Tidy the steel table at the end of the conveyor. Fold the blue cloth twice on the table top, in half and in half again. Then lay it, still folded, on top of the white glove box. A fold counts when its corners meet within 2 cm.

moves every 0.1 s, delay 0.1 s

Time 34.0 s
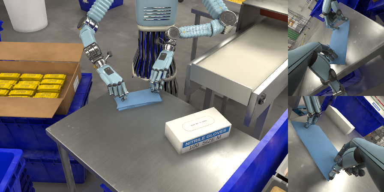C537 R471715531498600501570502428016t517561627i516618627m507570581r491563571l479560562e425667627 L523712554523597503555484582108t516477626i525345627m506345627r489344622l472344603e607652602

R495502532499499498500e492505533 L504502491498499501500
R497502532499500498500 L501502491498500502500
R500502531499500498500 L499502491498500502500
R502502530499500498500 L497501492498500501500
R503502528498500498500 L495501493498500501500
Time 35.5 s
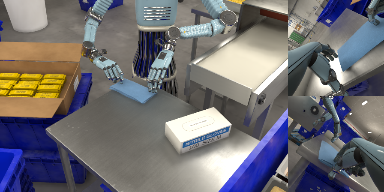C537 R467718566529591470564458435016t517561627i517618628m507570581r491563572l479560563e430675672 L520707548517599497557493582108t516477626i525345627m506345627r489344622l472344603e607651601

R495506505489500489500t499505499i500495499 L500501511504505506500
R498503502493500493500 L500502512505505506500
R500500500t499505499 L500502512505505505500
R501499499t499505501i499495501 L500502511504505505500
R501498499t499505501 L500501510504505505500
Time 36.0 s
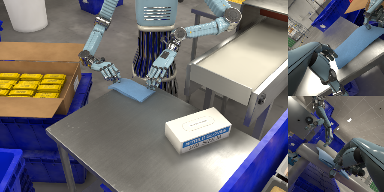C537 R465719567543579456556439444010t517565627i517614627m507570581r491563572l479560563e440681671 L519708554507600504565492576108t516477626i525345627m506345627r489344622l472344603e613649604

R502498498i500495500 L501501506
R502498498t499505499i500494500 L500500502501501501500
R502498498
R502498499i501495500
R502497499i501494500
